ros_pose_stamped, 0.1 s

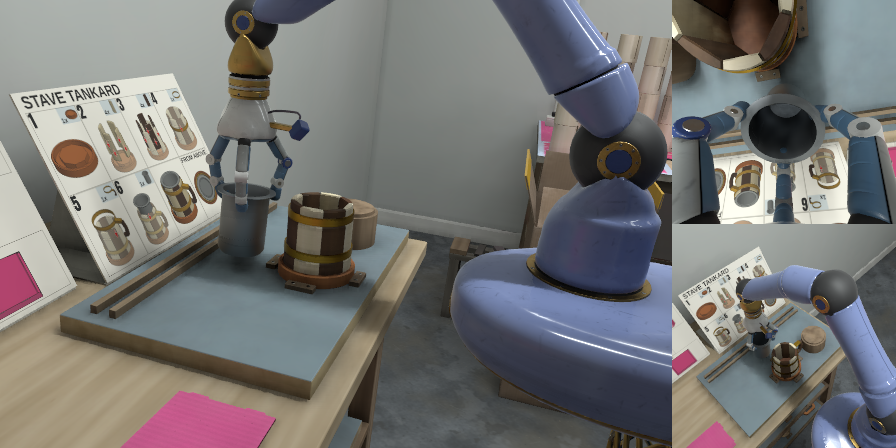R 564 19 939, 0 0 -100, 64 77 0, 71, tips 0 -50 147, 35 20 146, -34 19 146. Base. Camera 179 833 1220, 26 -91 -33, -95 -31 9
pose: {position: {x: 0.5642, y: 0.0188, z: 0.9389}, orientation: {x: 0.342, y: 0.940, z: 0.000, w: 0.000}}
gripper: {position: 0.0706}
thumb: {thumb_x: 0.0000, thumb_y: -0.0498, thumb_z: 0.1467}
index: {index_x: 0.0352, index_y: 0.0200, index_z: 0.1460}
middle: {middle_x: -0.0344, middle_y: 0.0194, middle_z: 0.1459}
base: {forward: 0.0000, left: 0.0000, turn_left: 0.000}

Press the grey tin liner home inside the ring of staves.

pose: {position: {x: 0.5629, y: 0.0184, z: 0.9916}, orientation: {x: 0.342, y: 0.940, z: 0.000, w: 0.000}}
gripper: {position: 0.0548}
thumb: {thumb_x: 0.0000, thumb_y: -0.0362, thumb_z: 0.1450}
index: {index_x: 0.0174, index_y: 0.0101, index_z: 0.1409}
middle: {middle_x: -0.0184, middle_y: 0.0104, middle_z: 0.1409}
